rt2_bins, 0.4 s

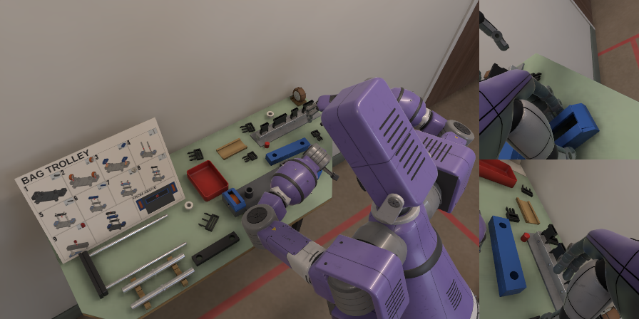R 470 -384 113, 17 -3 -98, 89 44 14, 54, tips 15 12 124, 23 81 125, 6 81 125, -10 40 66. L 407 -252 19, 21 4 -98, -20 98 0, 38, tips 15 -20 124, 24 -73 126, 6 -74 125, -10 -40 66. Base. Camera 59 634 1223, 37 -49 -79, -77 -63 3

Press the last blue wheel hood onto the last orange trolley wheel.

0 128 128 128 128 128 128 110 128 128 128 128 128 128 128 128 128 128 128 128 128 128 128 128 128 128 202 130 109 122 127 135 126 127 135 125 128 128 126 128 128 128
